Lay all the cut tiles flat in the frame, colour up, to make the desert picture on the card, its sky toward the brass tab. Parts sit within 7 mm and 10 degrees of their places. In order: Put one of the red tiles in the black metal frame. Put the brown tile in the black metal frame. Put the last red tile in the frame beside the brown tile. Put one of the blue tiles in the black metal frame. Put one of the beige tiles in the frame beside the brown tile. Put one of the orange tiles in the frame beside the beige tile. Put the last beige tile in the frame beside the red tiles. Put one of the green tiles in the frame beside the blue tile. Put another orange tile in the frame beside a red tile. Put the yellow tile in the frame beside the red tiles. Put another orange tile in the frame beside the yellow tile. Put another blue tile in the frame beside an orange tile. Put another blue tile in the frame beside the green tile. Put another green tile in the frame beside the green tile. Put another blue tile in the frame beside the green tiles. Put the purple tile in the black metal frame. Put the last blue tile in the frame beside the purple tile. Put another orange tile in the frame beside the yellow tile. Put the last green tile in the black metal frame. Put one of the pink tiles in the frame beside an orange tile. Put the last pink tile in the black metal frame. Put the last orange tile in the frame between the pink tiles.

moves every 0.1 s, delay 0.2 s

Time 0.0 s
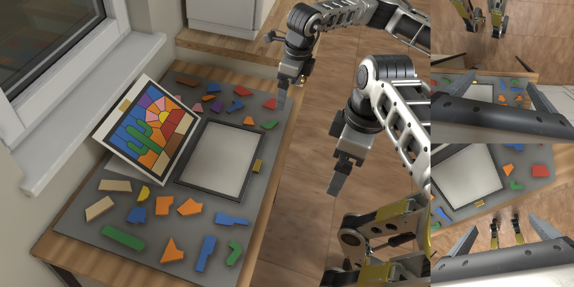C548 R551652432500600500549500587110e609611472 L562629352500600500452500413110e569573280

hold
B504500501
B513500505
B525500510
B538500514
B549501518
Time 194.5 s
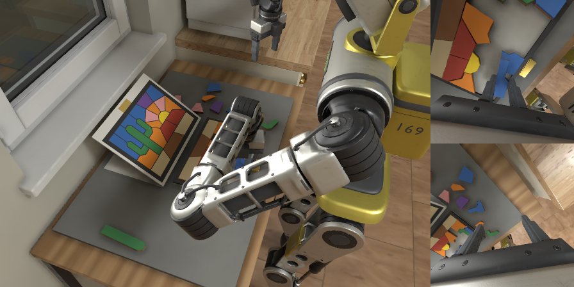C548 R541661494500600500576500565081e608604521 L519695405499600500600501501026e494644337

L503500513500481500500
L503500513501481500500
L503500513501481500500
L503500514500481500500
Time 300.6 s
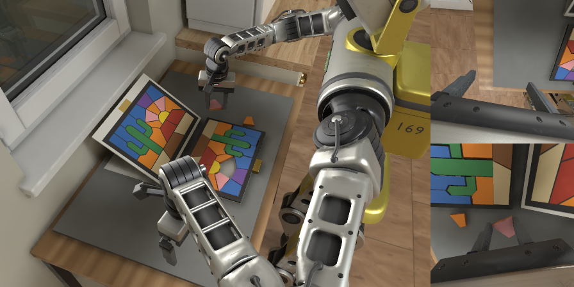C548 R503693464500600501400500503044e563642505 L487669336499600500549500587110e526603275

R510498481499481500500
R509499481500481500500e494498498
R508499481500481500500
R507499481500481500500
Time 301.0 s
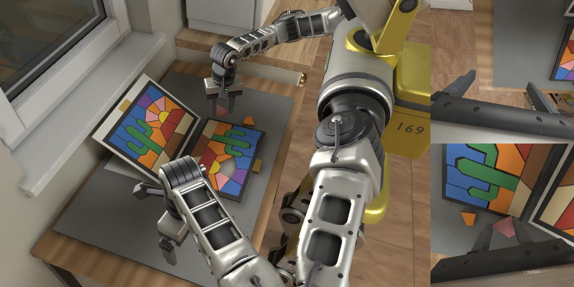C548 R508692457500600500403500476044e562642504 L487669336499600500549500587110e526603275

R506500482500482499500
R506500482500482499500
R506500481499481500500
R505500481500481500500
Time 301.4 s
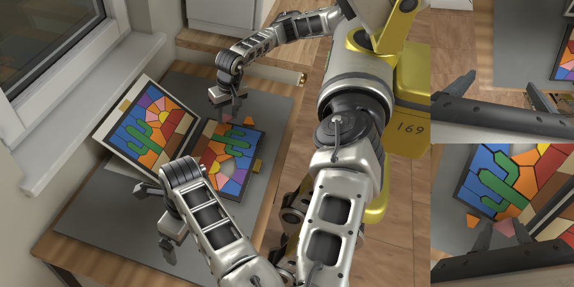C548 R511692449500600501414501450044e558642502 L487669336499600500549500587110e526603275

R504500480500482500500
R504500479500482500500
R504501479500481500500
R503501479500481500500
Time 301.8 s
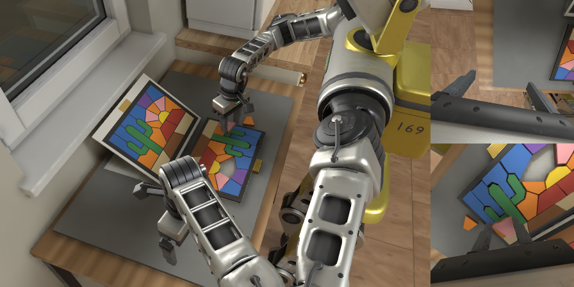C548 R513692440500600501431501428044e554643499 L488669336499600500549500587110e526603275

R502501479499482500500
R501502477499482500500
R500503476500481500500
R500503475500482500500
